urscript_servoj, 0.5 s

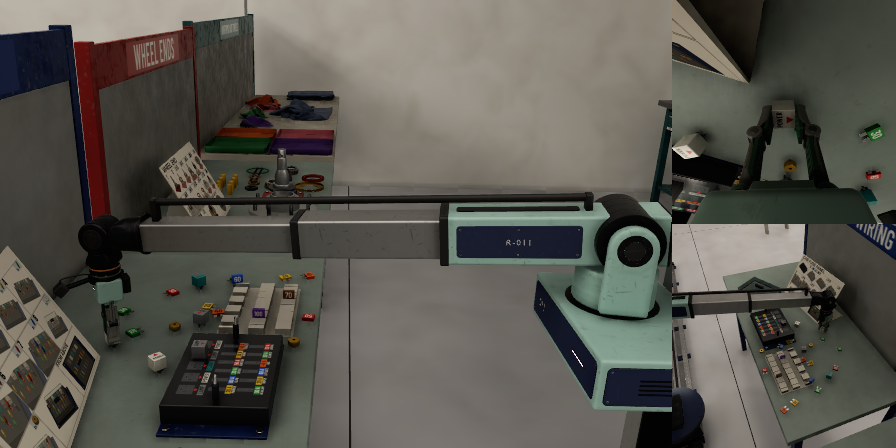R joints 10 85 260 298 0 -85 -41, 1048 -176 886, 0 0 -100, 51 -86 0, 27. Torso joints 710. Base. Camera 556 1092 1578, 0 -95 -32, -100 -1 2
servoj([0.1744, 1.4859, 0.260, 0.298, -0.0010, -1.4891, -0.7153])
rq_move(184)
set_torso([0.710])
set_base([0.000, 0.000, 0.0000])

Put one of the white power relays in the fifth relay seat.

servoj([0.1744, 1.5172, 0.259, 0.297, -0.0009, -1.5205, -0.7153])
rq_move(216)
